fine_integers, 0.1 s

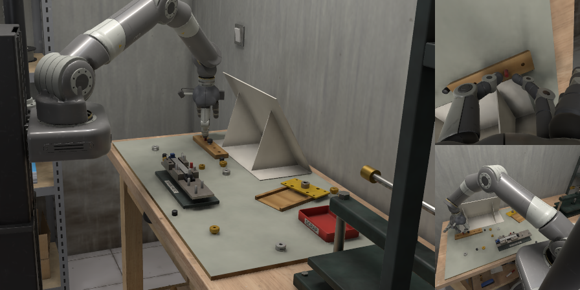R 555 508 71, 2 7 -100, 30 95 8, 18, tips 0 -21 175, 30 125 156, 0 20 178, -30 125 157. Base. Camera 54 -1498 707, 25 91 -32, 97 -25 3
55488,50761,7110,4837,30897,1208,1788,0,-2149,17536,3035,12517,15636,0,1968,17769,-3034,12452,15695,0,0,0

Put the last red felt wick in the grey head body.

55496,50786,6586,4833,30890,1220,1812,0,-2164,17532,3034,12526,15614,0,1930,17776,-3034,12466,15683,0,1,0
